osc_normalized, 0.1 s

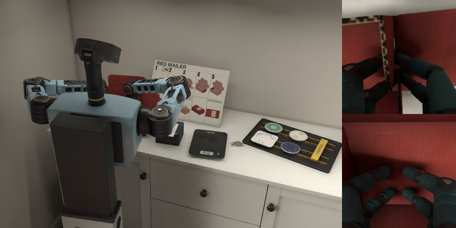R 486 -16 15, 0 -2 -100, -4 100 -2, 16, tips 19 -20 129, 19 13 128, -19 12 128, -19 -14 128. L 470 140 17, 9 1 -100, 6 100 1, 0, tips 17 -1 126, 19 -15 128, -19 -6 129, -19 7 130. Base. Camera -1089 -471 1056, 85 14 -51, 17 -99 1

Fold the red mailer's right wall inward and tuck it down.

[0.000, 0.000, 0.000, 0.000, 0.000, 0.000, 0.52, 0.000, 0.000, 0.000, 0.000, 0.008, 0.001, 0.000, 0.000, 0.000, 0.000, 0.000, 0.000, 0.005, 0.004, 0.006, 0.000, 0.000, 0.000, 1.00, 0.000, 0.000, 0.000, 0.000, -0.049, 0.012, 0.000, -0.088, 0.037, 0.000, 0.088, 0.038, 0.000, 0.000, 0.000]
